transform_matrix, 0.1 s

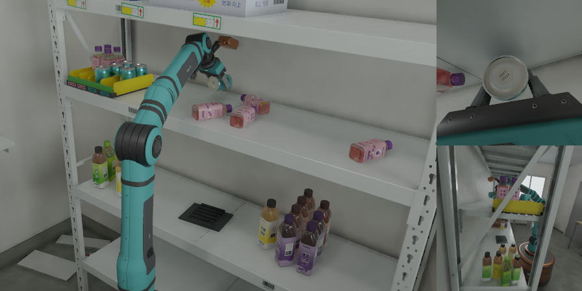R 741 8 572, 59 -20 -78, 34 94 1, 66. Base. Camera -874 -625 1043, 85 33 -40, 38 -92 5
matrix: -0.734 0.336 0.590 0.741 0.270 0.942 -0.200 0.008 -0.623 0.013 -0.782 0.572; gripper: 0.066
base: 0.000 0.000 0.000

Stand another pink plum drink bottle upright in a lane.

matrix: -0.619 0.631 0.467 0.741 0.498 0.776 -0.388 0.003 -0.607 -0.008 -0.794 0.574; gripper: 0.056
